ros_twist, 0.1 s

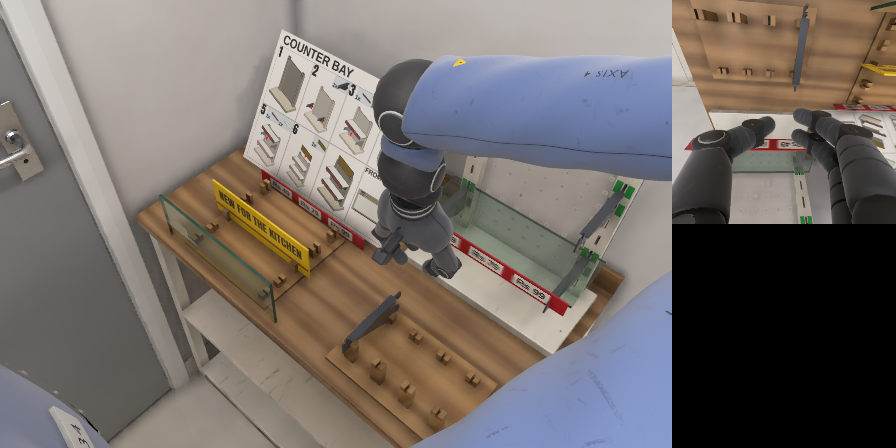R 667 -41 215, 29 4 -96, 4 100 6, 22, tips 0 -23 176, 15 21 178, -15 21 178. Camera 152 -312 934, 50 43 -75, 65 -76 0

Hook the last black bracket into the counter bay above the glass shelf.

twist: {linear: {x: -0.104, y: 0.084, z: -0.160}, angular: {x: 0.00, y: 0.00, z: 0.00}}
gripper: {position: 0.022}
thumb: {thumb_x: 0.000, thumb_y: 0.000, thumb_z: 0.000}
index: {index_x: 0.000, index_y: 0.000, index_z: 0.000}
middle: {middle_x: 0.000, middle_y: 0.000, middle_z: 0.000}
